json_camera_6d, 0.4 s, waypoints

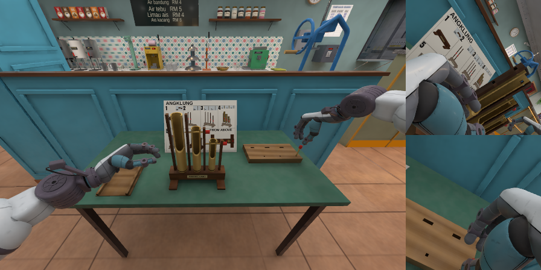R 477 16 648, -6 84 54, 1 -54 84, 24, tips 21 36 154, 34 80 155, 9 80 155. L -175 74 471, 100 0 1, 1 55 -84, 20, tips 21 -38 153, 30 -78 154, 5 -78 155. Base. Head 0 33. Camera 522, 0 -84 -55
{"right": {"position": [0.477, 0.016, 0.648], "rotation": [-0.998, -0.058, -0.027, 0.008, -0.538, 0.843], "gripper": 0.024, "thumb": [0.021, 0.036, 0.154], "index": [0.034, 0.080, 0.155], "middle": [0.009, 0.080, 0.155]}, "left": {"position": [-0.175, 0.074, 0.471], "rotation": [0.005, -0.836, -0.548, 0.011, 0.548, -0.836], "gripper": 0.020, "thumb": [0.021, -0.038, 0.153], "index": [0.030, -0.078, 0.154], "middle": [0.005, -0.078, 0.155]}, "base": [0.000, 0.000, 0.000], "head": [0.001, 0.578]}

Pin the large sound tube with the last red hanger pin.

{"right": {"position": [0.500, 0.038, 0.670], "rotation": [-1.000, -0.004, -0.001, 0.001, -0.549, 0.836], "gripper": 0.024, "thumb": [0.021, 0.036, 0.154], "index": [0.034, 0.080, 0.155], "middle": [0.009, 0.080, 0.155]}, "left": {"position": [-0.175, 0.074, 0.471], "rotation": [0.005, -0.836, -0.548, 0.011, 0.548, -0.836], "gripper": 0.020, "thumb": [0.021, -0.038, 0.153], "index": [0.030, -0.079, 0.154], "middle": [0.005, -0.078, 0.155]}, "base": [0.000, 0.000, 0.000], "head": [0.002, 0.578]}
